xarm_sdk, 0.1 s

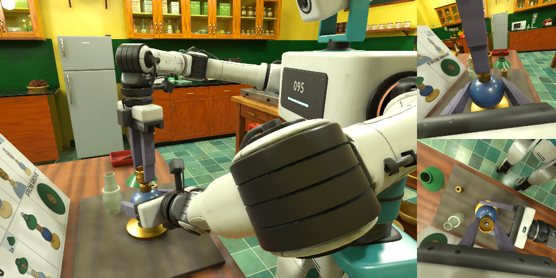R 493 -46 160, 1 0 -100, -53 85 0, 41. L 503 -63 77, 47 -81 -34, -86 -50 0, 85. Base. Camera 414 558 435, -12 -94 -31, -99 13 -1
right.set_servo_cartesian([492.8, -45.5, 159.5, 180.0, 0.4, -147.7])
right.set_gripper_position(271)
left.set_servo_cartesian([503.3, -62.8, 77.2, 179.3, -70.1, -59.1])
left.set_gripper_position(568)
base.move(0.0, 0.0, 0.0)

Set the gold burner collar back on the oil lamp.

right.set_servo_cartesian([492.9, -45.5, 156.5, 180.1, -0.1, -151.7])
right.set_gripper_position(198)
left.set_servo_cartesian([503.4, -63.1, 77.2, 179.5, -70.0, -59.3])
left.set_gripper_position(505)
